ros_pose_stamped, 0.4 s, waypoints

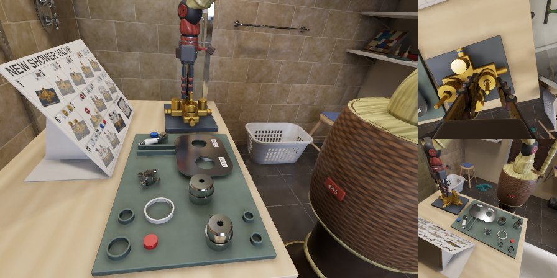R 511 -505 97, 0 1 -100, -28 -96 0, 37. Camera 631 310 372, -23 -83 -51, -97 22 8
pose: {position: {x: 0.5109, y: -0.5045, z: 0.0971}, orientation: {x: -0.990, y: 0.141, z: 0.002, w: 0.002}}
gripper: {position: 0.0366}

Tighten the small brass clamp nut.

pose: {position: {x: 0.5118, y: -0.5046, z: 0.0971}, orientation: {x: -0.985, y: 0.172, z: -0.001, w: 0.004}}
gripper: {position: 0.0000}
